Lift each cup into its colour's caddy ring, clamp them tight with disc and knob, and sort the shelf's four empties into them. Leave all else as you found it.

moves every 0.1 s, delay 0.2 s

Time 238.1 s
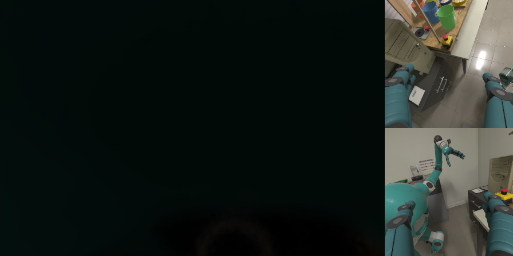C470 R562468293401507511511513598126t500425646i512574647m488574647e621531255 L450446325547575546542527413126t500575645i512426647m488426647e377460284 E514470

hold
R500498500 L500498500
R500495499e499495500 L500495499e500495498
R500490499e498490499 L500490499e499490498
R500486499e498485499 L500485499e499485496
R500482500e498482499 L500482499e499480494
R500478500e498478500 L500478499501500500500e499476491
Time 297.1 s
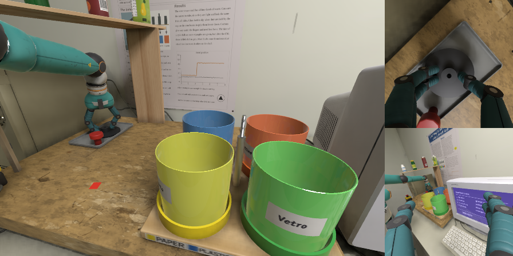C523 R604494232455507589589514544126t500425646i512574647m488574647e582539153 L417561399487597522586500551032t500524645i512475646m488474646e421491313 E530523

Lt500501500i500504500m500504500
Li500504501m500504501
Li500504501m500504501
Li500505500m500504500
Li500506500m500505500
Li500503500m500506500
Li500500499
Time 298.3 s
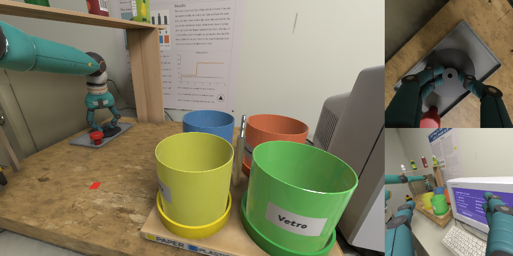C523 R604494232455507589589514544126t500425646i512574647m488574647e582539152 L417560399487597521586500551024t500525646i512484647m488485647e419490312 E530523

L515493502500508499500t500488496i500509497m500508497
L526501503499510499500t500487495i500511496m500509496
L533503500499511500500t500486495i500512496m500510496
L534500494500511500500t500485495i500512495m500511496
L536492485500513500500e483505493
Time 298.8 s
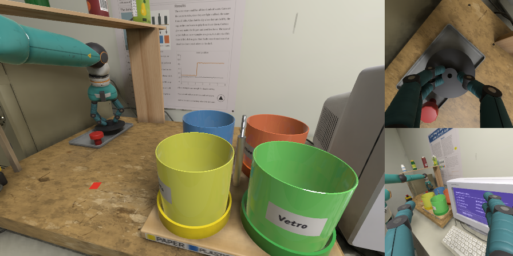C523 R604494232455507589589514544126t500425646i512574647m488574647e582539152 L425555400491597523593500537021t500523645i512485647m488485646e419489313 E530523

L538484476500514500500e477502492
L538479471500513500500
L537475469500513499500
L536475468499513499500
L535473468499512500500
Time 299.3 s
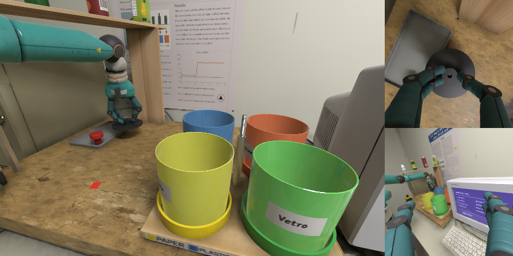C523 R604493232455507589589514544126t500425646i512574647m488574647e582539153 L446548389496597526599500514021t500523645i512485646m488485646e408488309 E530523

L534473468499512500500
L533473468499512500500
L534473467499512499500
L535473467499511499500
L535475467500511500500
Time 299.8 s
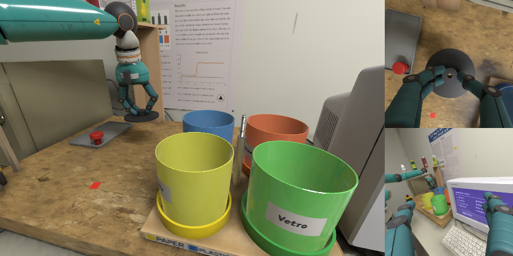C523 R604494232455507589589514544126t500425646i512574647m488574647e582539153 L465533371502597526600500490021t500523645i512485646m488485646e406483309 E530523

L536476467500511500500
L536478468499511500500
L537479468499510500500
L539481467499510500500
L540482467499510500500
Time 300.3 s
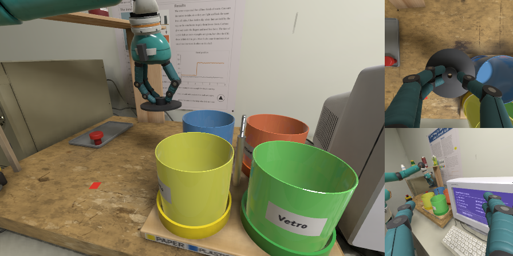C523 R604494232455507589589514544126t500425646i512574647m488574647e582539153 L484520352508597525595500470021t500523645i512485646m488485646e413481313 E530523

L540485468500509500500e530493509
L541488468500508499500e531489508
L542490467500509499500e532485507
L541493468499510500500e535488505
L538497471499511500500
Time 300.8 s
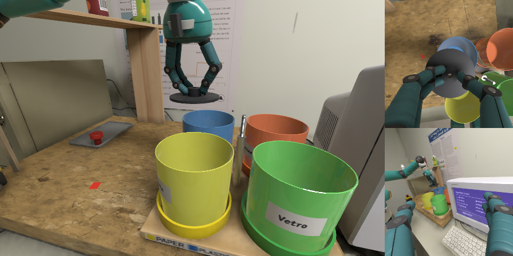C523 R604494232455507589589514544126t500425646i512574647m488574647e582539153 L506512334512597523589500454021t500523645i512485646m488485646e430476317 E530523

L534502475500511500500
L523507483500511500500
L511509491500510499500
L504507496
L501503499500502500500
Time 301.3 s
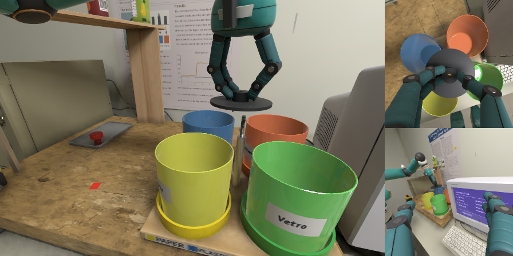C523 R604494232455507589589514544126t500425646i512574647m488574647e582539153 L523513321516597520577501437021t500523645i512485646m488485646e442477318 E530523

hold
L500500500
hold
hold
L500503500501500500500
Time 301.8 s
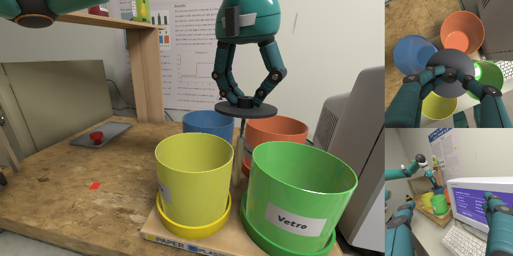C523 R604494232455507589589514544126t500425646i512574647m488574647e582539153 L524514321517597519575500434021t500523645i512485646m488485646e443477318 E530523

L501506499502500500500
L501507499502500500500
L500506500
L500506500
L500506500
hold
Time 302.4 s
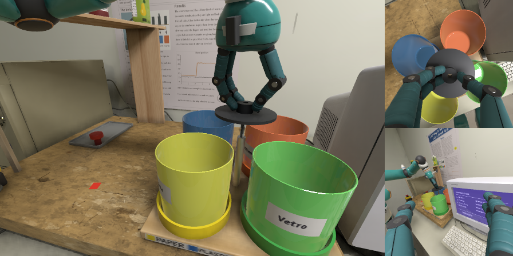C523 R604494232455507589589514544126t500425646i512574647m488574647e582539153 L524517321517596522575502434021t500523645i512485646m488485646e443479317 E530523

L500501500
hold
hold
L500505499
L500510499
L500512500
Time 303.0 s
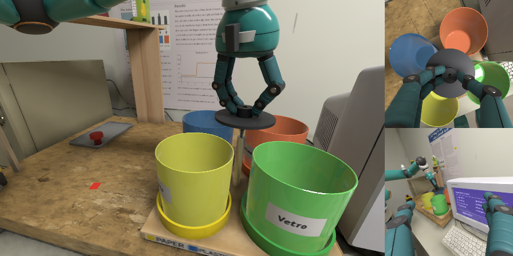C523 R604494232455507589589514544126t500425646i512574647m488574647e582539153 L524519320516596522575502434021t500523645i512485646m488485646e442480317 E530523

L500512500
L500512500
L500511499t500489496i500510496m500508497
L500507500t500496499i500503499m500503499
L500504500t500501500i500499500m500499500
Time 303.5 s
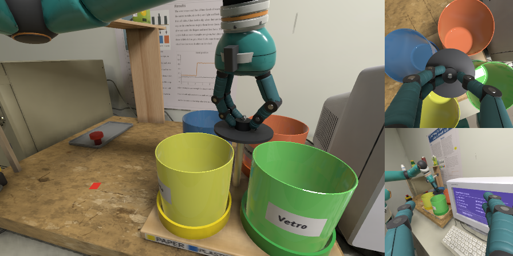C523 R604494232455507589589514544126t500425646i512574647m488574647e582539153 L524526320516596522575502434021t500523645i512485646m488485646e442483317 E530523

Lt500502500i500498500m500498500
Lt500503500i500497500m500497500
Lt500504500i500496500m500495500
Lt500507500i500489500m500486500
Lt500503500m500485501
Lt500499500m500485501
